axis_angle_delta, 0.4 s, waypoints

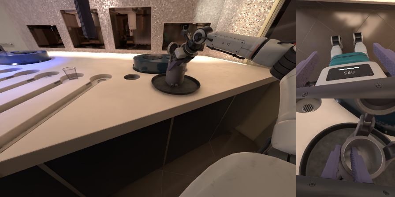R 599 -564 125, 68 -11 -73, -17 -99 -1, 23. L 306 -6 331, 0 0 -100, 0 -100 0, 128. Camera 143 -51 325, 68 -48 -56, -57 -82 0

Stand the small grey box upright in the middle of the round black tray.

right position: -0.1 0.0 0.1; rotation: -0.52 -0.79 -0.32 0.7; gripper: 4.7
left position: -0.1 0.0 0.0
